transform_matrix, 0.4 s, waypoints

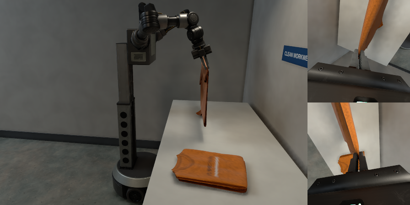R 535 -516 486, 37 0 -93, 93 0 37, 6. L 547 112 487, 37 1 -93, -93 0 -37, 6. Base. Camera 419 -1893 684, -14 94 -30, 99 15 -1
right matrix: -0.002 0.929 0.371 0.535 1.000 0.002 0.001 -0.516 0.000 0.371 -0.929 0.486; gripper: 0.006
left matrix: 0.005 -0.928 0.373 0.547 -1.000 -0.003 0.006 0.112 -0.004 -0.373 -0.928 0.487; gripper: 0.006
base: 0.000 0.000 0.000

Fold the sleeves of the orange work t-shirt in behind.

right matrix: -0.002 0.930 0.368 0.561 1.000 0.000 0.003 -0.516 0.003 0.368 -0.930 0.462; gripper: 0.007
left matrix: -0.003 -0.931 0.366 0.572 -1.000 0.005 0.006 0.112 -0.007 -0.366 -0.931 0.462; gripper: 0.007
